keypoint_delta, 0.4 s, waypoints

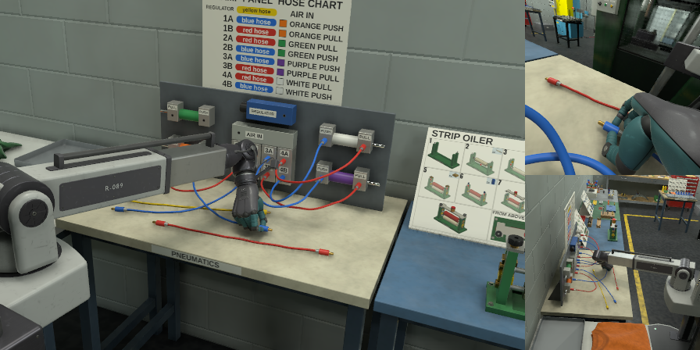R 30 713 1328, 41 91 -6, -26 5 -96, 0, tips 17 37 103, 19 59 103, 7 32 73, -8 28 66, -17 31 58. Base. Camera 719, 2 38 93, 100 -4 0

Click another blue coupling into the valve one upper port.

R466452502491499539504500538t502513491i502486491m500500496r500500495l501500497 B500501500
